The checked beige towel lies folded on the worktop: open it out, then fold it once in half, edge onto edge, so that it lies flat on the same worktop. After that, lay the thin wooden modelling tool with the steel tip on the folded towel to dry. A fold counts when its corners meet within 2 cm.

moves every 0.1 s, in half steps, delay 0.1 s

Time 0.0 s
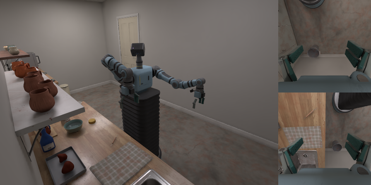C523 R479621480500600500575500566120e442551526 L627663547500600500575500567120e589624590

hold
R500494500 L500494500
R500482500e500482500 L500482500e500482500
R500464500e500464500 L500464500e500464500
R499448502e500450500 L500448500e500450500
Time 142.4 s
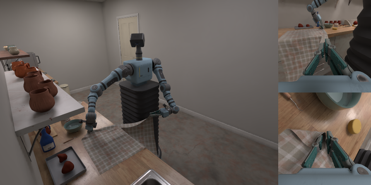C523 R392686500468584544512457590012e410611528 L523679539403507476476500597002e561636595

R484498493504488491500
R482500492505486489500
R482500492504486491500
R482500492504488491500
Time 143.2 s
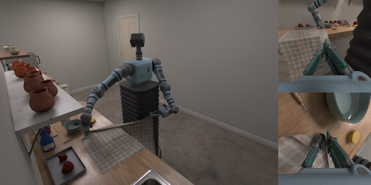C523 R386686498471585544494452588012e413613526 L523679539403507476476500597002e561636595

hold
hold
hold
hold
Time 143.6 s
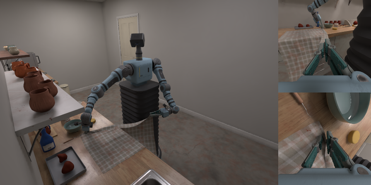C523 R386686498470585544495452588012e413613526 L523679539403507476476500597002e561636595

hold
hold
hold
hold
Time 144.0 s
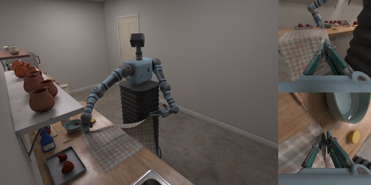C523 R386686498470585544495453588012e413613526 L523679539403507476476500597002e561636595

hold
hold
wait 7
R505498504503496497505
R509496510507492494511
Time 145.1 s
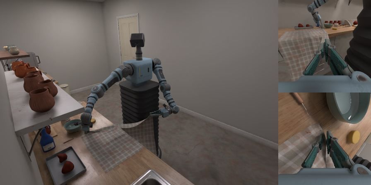C523 R386686498470585544495453588012e413613526 L523679539403507476476500597002e561636595

R512494516508490492500
R515494520509488491507
R516494523511486490500
R516494523511486490505
